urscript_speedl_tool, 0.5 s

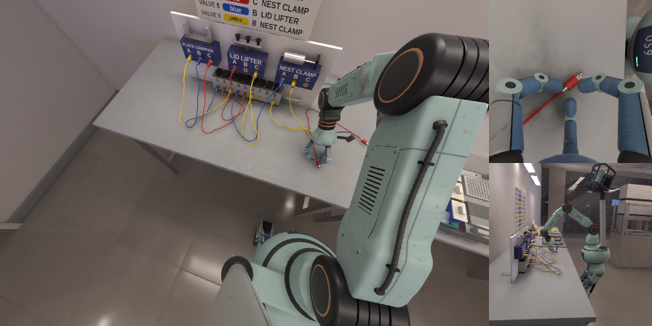R 317 642 270, 7 83 -56, -81 -28 -51, 24, tips 0 -20 132, 17 10 133, -17 10 133. Base. Head 18 68. Camera 661, 0 93 37, 100 0 0

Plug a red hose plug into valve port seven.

speedl(in_tool([-0.003, -0.001, 0.011, 0.00, 0.00, -0.01]), a=5)
rq_move(211)
set_thumb([0.000, 0.000, 0.000])
set_index([0.000, 0.000, 0.000])
set_middle([0.000, 0.000, 0.000])
set_base([0.000, 0.000, 0.000])
set_head([0.00, 0.00])
